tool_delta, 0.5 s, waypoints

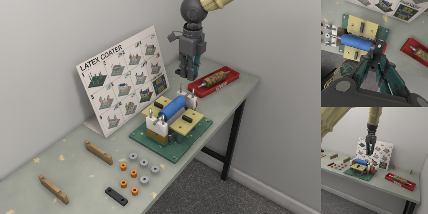R 103 558 877, 0 100 0, 61 0 79, 19. Base. Camera 792, 0 63 77, 100 0 0

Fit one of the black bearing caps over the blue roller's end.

R499515557499500500481 B500500500
